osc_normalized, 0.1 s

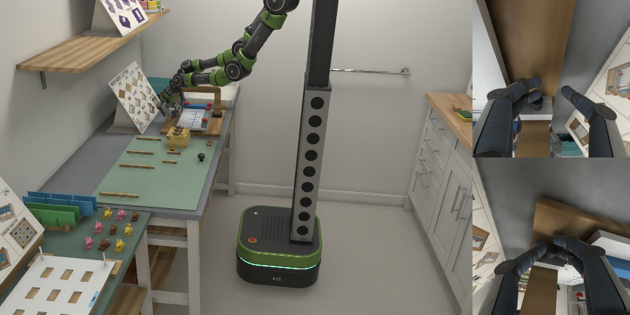R 636 -167 46, -7 48 -88, -90 -40 -15, 10, tips 0 -14 146, 12 12 146, -12 14 147. L 648 -46 48, 9 -27 -96, 99 7 8, 30, tips 0 24 145, 12 -23 147, -12 -23 146. Base. Camera 68 2134 949, 8 -88 -46, -99 -11 3

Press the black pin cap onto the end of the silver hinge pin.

[-0.002, -0.009, 0.000, 0.000, 0.000, 0.000, 1.00, 0.000, 0.000, 0.000, 0.000, 0.000, 0.000, 0.000, 0.000, 0.000, 0.000, 0.000, 0.000, 0.000, 0.000, 0.000, 0.52, 0.000, 0.000, 0.000, 0.000, 0.000, 0.000, 0.000, 0.000, 0.000, 0.000, 0.000, 0.000]
